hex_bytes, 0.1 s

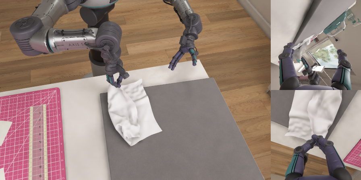R -38 564 422, 9 99 -10, -75 0 -66, 0, tips 0 -4 97, 8 -3 97, -8 0 98. L 183 590 528, -28 29 -91, 62 -67 -41, 83, tips 0 50 95, 8 -49 96, -8 -49 96. Camera 1510, 3 82 58, 100 -3 0

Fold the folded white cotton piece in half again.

800800800800800800FFF800800800800800800800800800800800800800800800000800800800800800800800800800
